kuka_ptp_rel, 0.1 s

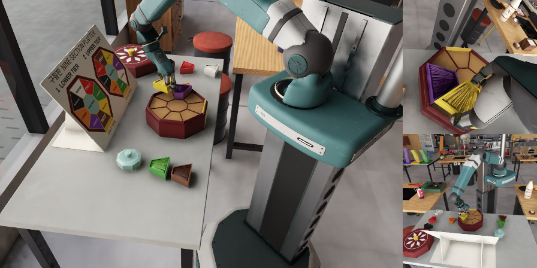R joints 80 60 75 74 -165, 120 -502 134, -13 -16 -98, 5 99 -16, 38, tips 15 9 124, 15 81 125, 6 44 65. Torso joints 737. Base. Camera 703 347 793, -50 -55 -67, -76 65 3

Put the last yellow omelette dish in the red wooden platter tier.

PTP_REL {A1 -0.02, A2 0.86, A3 -0.50, A4 -0.23, A5 0.01}
GRIP(23.4)
